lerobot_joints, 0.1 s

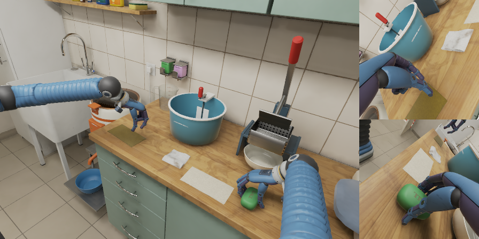R joints 77 56 -85 62 124 -77 -89, 793 -549 17, 0 0 -100, 5 100 0, 60, tips 15 4 144, 23 78 142, 6 78 142, -11 77 138. L joints 68 31 -68 102 49 -75 40, 766 18 112, 0 0 -100, -91 42 0, 12, tips 17 -22 144, 15 -64 142, 6 -34 81, -9 -32 71. Torso joints 432. Camera 179 -591 669, 72 46 -52, 57 -82 6
{"right_j1.pos": 76.6, "right_j2.pos": 56.1, "right_j3.pos": -85.3, "right_j4.pos": 62.2, "right_j5.pos": 123.7, "right_j6.pos": -76.7, "right_j7.pos": -88.8, "right_grip.pos": 51, "right_thumb_x.pos": 15.0, "right_thumb_y.pos": 3.7, "right_thumb_z.pos": 144.4, "right_index_x.pos": 22.9, "right_index_y.pos": 78.3, "right_index_z.pos": 142.2, "right_middle_x.pos": 5.5, "right_middle_y.pos": 78.3, "right_middle_z.pos": 142.2, "right_ring_x.pos": -10.6, "right_ring_y.pos": 77.4, "right_ring_z.pos": 137.7, "left_j1.pos": 67.9, "left_j2.pos": 30.9, "left_j3.pos": -67.5, "left_j4.pos": 101.7, "left_j5.pos": 48.8, "left_j6.pos": -74.7, "left_j7.pos": 40.3, "left_grip.pos": 11, "left_thumb_x.pos": 16.7, "left_thumb_y.pos": -22.1, "left_thumb_z.pos": 144.5, "left_index_x.pos": 15.0, "left_index_y.pos": -64.3, "left_index_z.pos": 142.2, "left_middle_x.pos": 5.7, "left_middle_y.pos": -34.2, "left_middle_z.pos": 80.6, "left_ring_x.pos": -8.7, "left_ring_y.pos": -31.7, "left_ring_z.pos": 70.6, "t1.pos": 431.9}

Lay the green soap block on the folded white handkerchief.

{"right_j1.pos": 76.9, "right_j2.pos": 56.4, "right_j3.pos": -85.1, "right_j4.pos": 62.8, "right_j5.pos": 123.4, "right_j6.pos": -77.0, "right_j7.pos": -88.2, "right_grip.pos": 38, "right_thumb_x.pos": 16.1, "right_thumb_y.pos": 36.1, "right_thumb_z.pos": 145.4, "right_index_x.pos": 21.0, "right_index_y.pos": 54.9, "right_index_z.pos": 136.1, "right_middle_x.pos": 5.6, "right_middle_y.pos": 64.5, "right_middle_z.pos": 138.2, "right_ring_x.pos": -10.4, "right_ring_y.pos": 69.6, "right_ring_z.pos": 135.8, "left_j1.pos": 67.9, "left_j2.pos": 30.9, "left_j3.pos": -67.5, "left_j4.pos": 101.7, "left_j5.pos": 48.8, "left_j6.pos": -74.7, "left_j7.pos": 40.3, "left_grip.pos": 10, "left_thumb_x.pos": 15.3, "left_thumb_y.pos": -18.2, "left_thumb_z.pos": 143.0, "left_index_x.pos": 14.8, "left_index_y.pos": -64.2, "left_index_z.pos": 142.3, "left_middle_x.pos": 5.8, "left_middle_y.pos": -34.4, "left_middle_z.pos": 81.2, "left_ring_x.pos": -8.7, "left_ring_y.pos": -31.2, "left_ring_z.pos": 69.9, "t1.pos": 431.8}
